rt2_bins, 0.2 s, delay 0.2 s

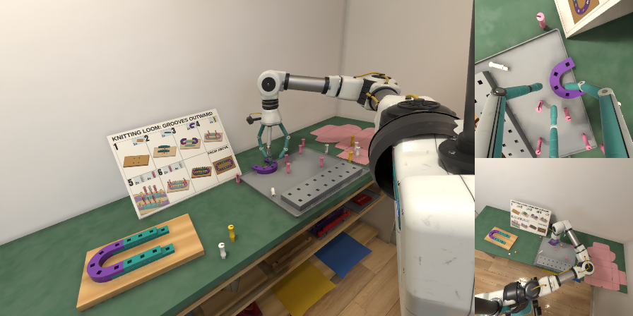R 463 -450 871, 1 0 -100, 21 -98 0, 55, tips 0 -34 200, 30 17 199, -29 17 199. Base. Camera 159 288 1271, 48 -76 -44, -87 -49 -11

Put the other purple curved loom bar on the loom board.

0 128 128 128 128 128 128 174 128 128 128 128 128 128 128 128 128 128 128 128
